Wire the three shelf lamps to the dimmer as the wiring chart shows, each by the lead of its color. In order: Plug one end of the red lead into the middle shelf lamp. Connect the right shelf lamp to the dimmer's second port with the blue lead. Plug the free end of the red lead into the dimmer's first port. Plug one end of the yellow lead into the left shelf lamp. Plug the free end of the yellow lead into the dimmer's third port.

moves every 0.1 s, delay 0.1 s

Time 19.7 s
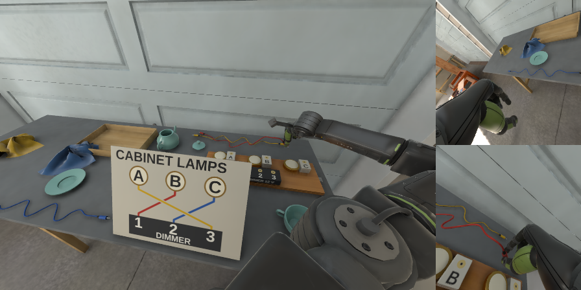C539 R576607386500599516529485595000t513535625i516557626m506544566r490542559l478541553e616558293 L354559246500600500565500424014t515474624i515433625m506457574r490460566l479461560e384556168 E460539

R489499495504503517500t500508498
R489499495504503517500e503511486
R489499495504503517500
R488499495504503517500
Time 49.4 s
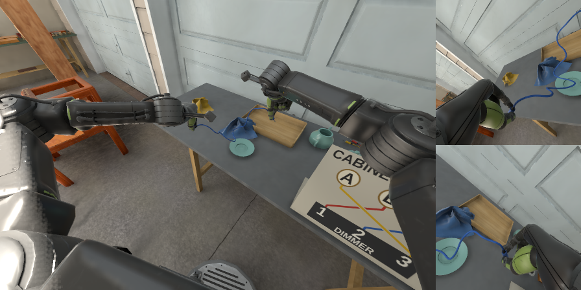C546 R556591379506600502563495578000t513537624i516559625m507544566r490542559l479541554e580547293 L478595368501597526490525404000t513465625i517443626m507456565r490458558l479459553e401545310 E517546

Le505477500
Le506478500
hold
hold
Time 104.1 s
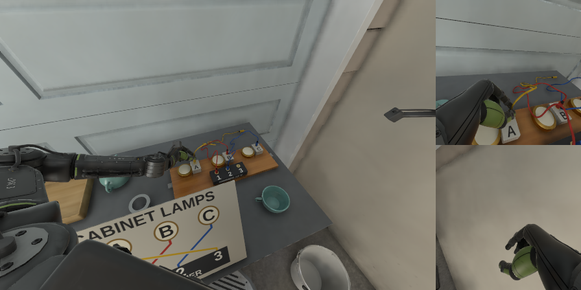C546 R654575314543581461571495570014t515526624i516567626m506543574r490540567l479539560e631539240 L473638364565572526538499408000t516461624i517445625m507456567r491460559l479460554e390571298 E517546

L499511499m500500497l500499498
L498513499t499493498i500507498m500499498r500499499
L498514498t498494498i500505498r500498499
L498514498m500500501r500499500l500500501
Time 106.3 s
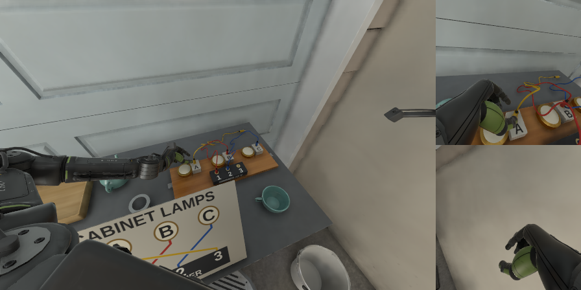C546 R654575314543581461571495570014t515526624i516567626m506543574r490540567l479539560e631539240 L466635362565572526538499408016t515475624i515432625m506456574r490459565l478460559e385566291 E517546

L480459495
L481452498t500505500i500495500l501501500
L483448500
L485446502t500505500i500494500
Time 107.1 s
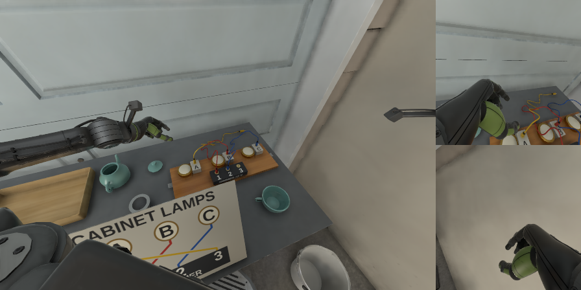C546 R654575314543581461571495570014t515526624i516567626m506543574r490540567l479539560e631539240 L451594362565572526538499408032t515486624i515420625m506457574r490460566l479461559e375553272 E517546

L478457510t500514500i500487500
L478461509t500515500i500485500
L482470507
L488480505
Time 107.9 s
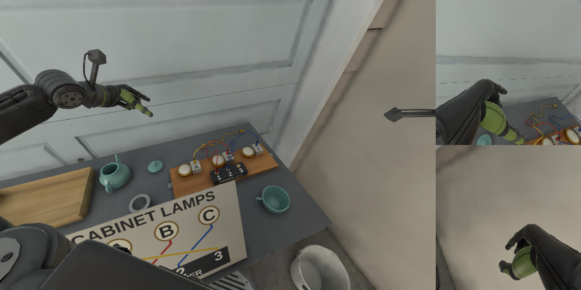C546 R654575314544581461571495570014t515526624i516567626m506543574r490540567l479539560e631539240 L440573368565572526538498408064t515507624i515400625m506457574r490460566l479461559e375551270 E517546

E498500
E484499
E456496
E422492
E391489
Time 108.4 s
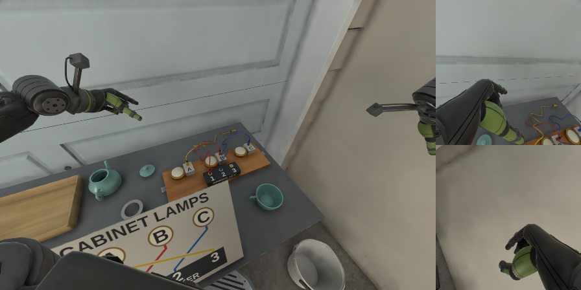C545 R639575336549581468560495580014t515526624i516567626m506543574r490540567l479539560e628539260 L420573357560572535552498415064t515507624i515400625m506457574r490460566l479461559e370552250 E508545

E371487
E363486
E369487
E389489
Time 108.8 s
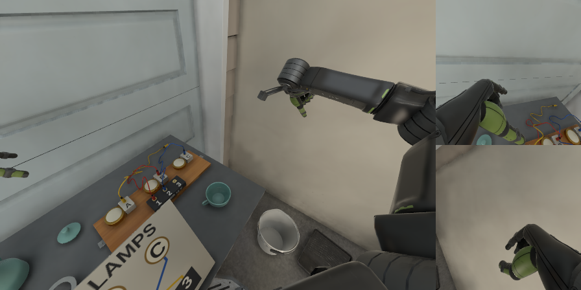C542 R561577392558581500508495600014t515526624i516567626m506543574r490540567l479539560e592540322 L365574292532572562590498456064t515507624i515400625m506457574r490460566l479461559e380553175 E476542

E420492
hold
hold
hold
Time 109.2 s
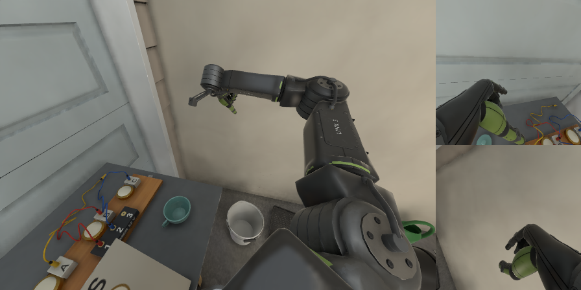C540 R515577402556581515481495598014t515526624i516567626m506543574r490540567l479539560e564541342 L353575252514572568598498482064t515507624i515400625m506457574r490460566l479461559e399553144 E460540

hold
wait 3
B500500501
B500500507
B499500517
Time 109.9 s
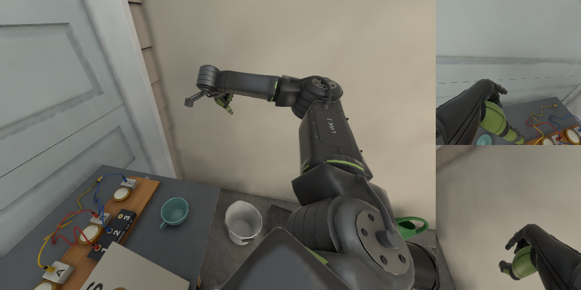C540 R514577402556581516480495598014t515526624i516567626m506543574r490540567l479539560e563541343 L353575251514572568598498482064t515507624i515400625m506457574r490460566l479461559e399553143 E460540

B499500528
B499499537
B498499546
B497499554
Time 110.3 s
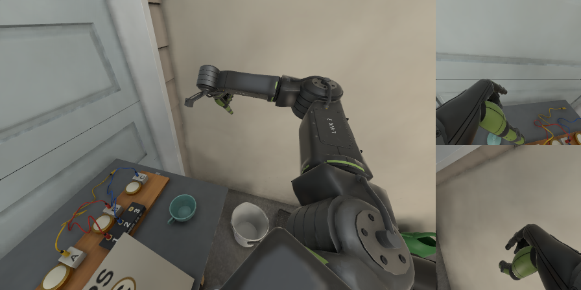C540 R514577402556581516480495598014t515526624i516567626m506543574r490540567l479539560e564541343 L353575251514572568598498482064t515507624i515400625m506457574r490460566l479461559e400553143 E460540

B498499561
B498499567
B497499572
B497499576
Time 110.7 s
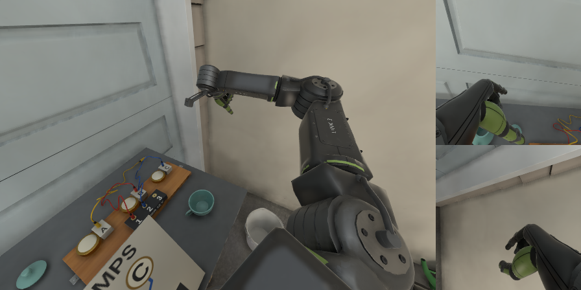C540 R514577402556581516480495598014t515526624i516567626m506543574r490540567l479539560e563541342 L353575251514572568598498482064t515507624i515400625m506457574r490460566l479461559e400553143 E460540

B497499579
B497499580
B497499580
B497499579
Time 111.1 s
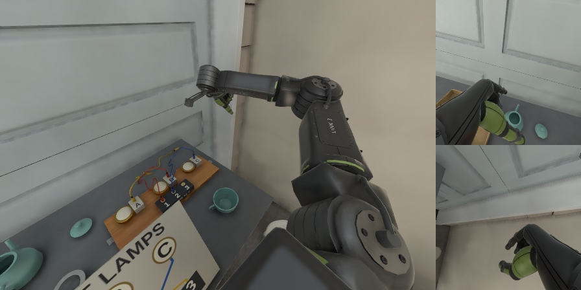C540 R514577402556581516480495598014t515526624i516567626m506543574r490540567l479539560e563541343 L353575251514572568598498482064t515507624i515400625m506457574r490460566l479461559e400553143 E460540

B497499577
B497499573
B497499567
B498499561
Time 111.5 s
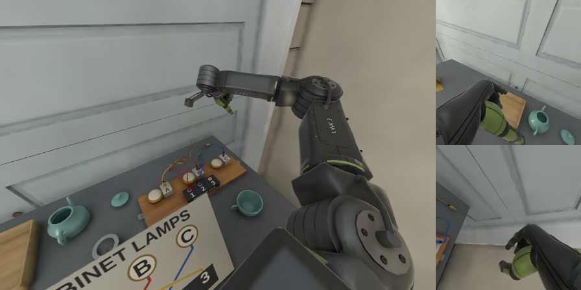C540 R514577402556581516480495598014t515526624i516567626m506543574r490540567l479539560e563541343 L353575251514572568598498482064t515507624i515400625m506457574r490460566l479461559e400553143 E460540

B498499555
B498500547
B498500538
B499500528
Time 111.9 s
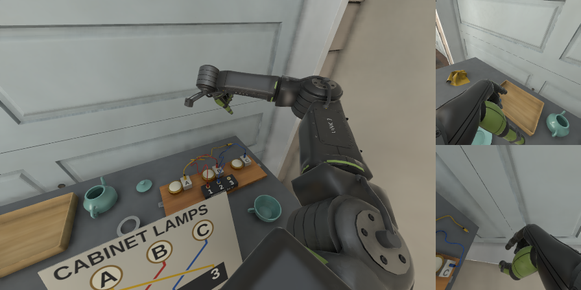C540 R513577402556581516480495598014t515526624i516567626m506543574r490540567l479539560e563541343 L353575251514572568598498482064t515507624i515400625m506457574r490460566l479461559e400553143 E460540

B500500518
B500500509
hold
hold
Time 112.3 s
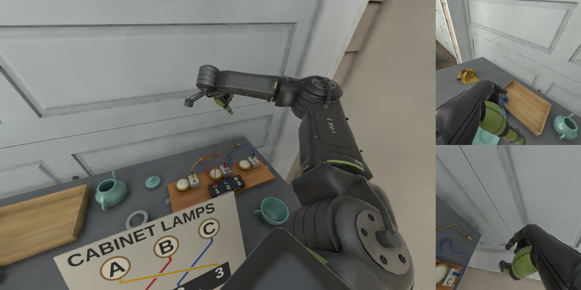C540 R513577402556581516480495598014t515526624i516567626m506543574r490540567l479539560e563541343 L353575251514572568598498482064t515507624i515400625m506457574r490460566l479461559e400553143 E460540

hold
hold
hold
hold
R501502499 L501502499
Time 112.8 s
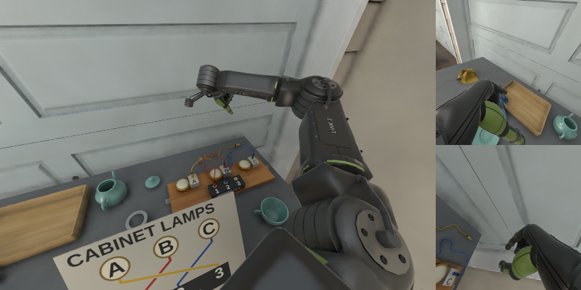C540 R514577402556581516480495598014t515526624i516567626m506543574r490540567l479539560e563541343 L353575251513572568598498482064t515507624i515400625m506457574r490460566l479461559e399553143 E460540

R501508499e499509500 L501507500e499509501
R501515500e499517500 L501514500e499517501
R501520499e499522500 L501521499e499523501
R501524499e500523500 L501524499e500523500
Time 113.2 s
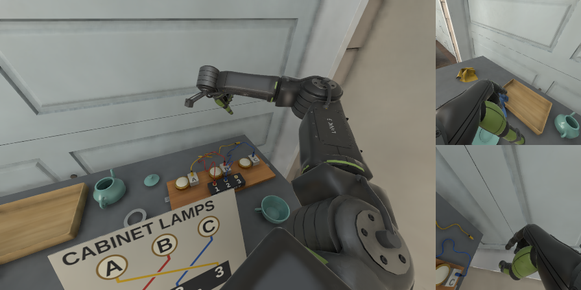C540 R513577402556581516480495598014t515526624i516567626m506543574r490540567l479539560e563541343 L353575251514572568598498482064t515507624i515400625m506457574r490460566l479461559e399553143 E460540

R501527499e500525501 L501527499e500523500
R501523500e500522501 L501523500e500521500
R501517500e499518500 L501516500e500518500
R501517500e500518500 L501516500e500519501
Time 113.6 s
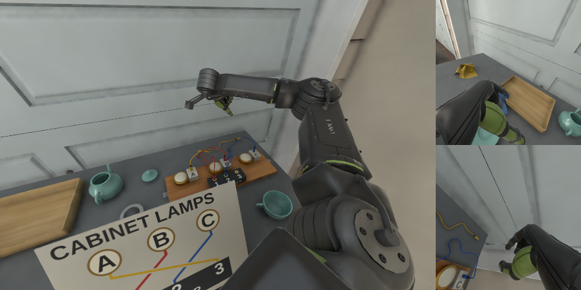C540 R513579402556581516480495598014t515526624i516567626m506543574r490540567l479539560e563542343 L353577251513572568598499482064t515507624i515400625m506457574r490460566l479461559e399554143 E460540

R501519499e500520500 L501519499e500520500
R501518499e500519500 L501517499e500519500
R501518499e500519500 L501518499e500519500
R501518500e500519500 L501517500e500519500
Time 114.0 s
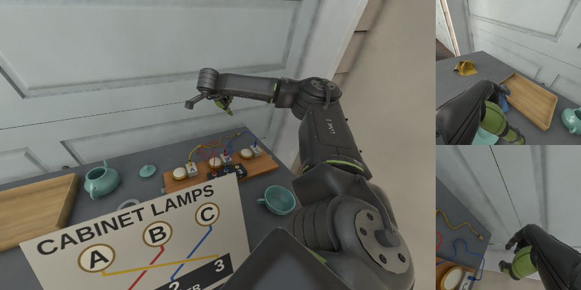C540 R513579402556581516480495598014t515526624i516567626m506543574r490540567l479539560e563542343 L353577251513572568598498482064t515507624i515400625m506457574r490460566l479461559e399554143 E460540

R501517500e500519500 L501517500e500519500
R501516499e500518500 L501516499e500519500
R501511499e499516500 L501511499e499519501
R501504499
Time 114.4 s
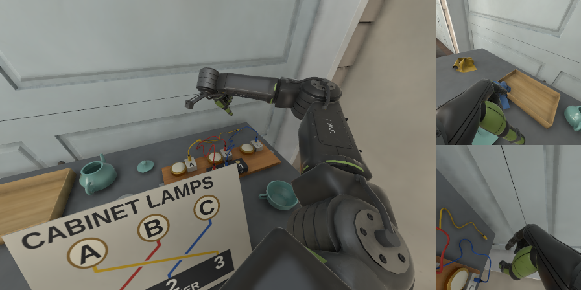C540 R513578402556581516480495598014t515526624i516567626m506543574r490540567l479539560e563541343 L353576251514572568598498482064t515507624i515400625m506457574r490460566l479461559e399554143 E460540

hold
hold
hold
hold
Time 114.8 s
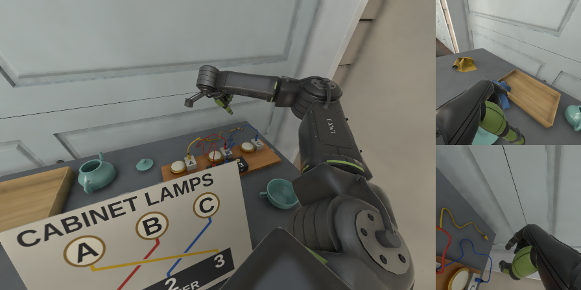C540 R513578402556581516480495598014t515526624i516567626m506543574r490540567l479539560e563541343 L353575251514572568598498482064t515507624i515400625m506457574r490460566l479461559e399554144 E460540

R504504505500500499500t500501500
R507509512501499498500i499499500
R511516522501499497500
R515522531502499496500t500501500i500497499r500500499
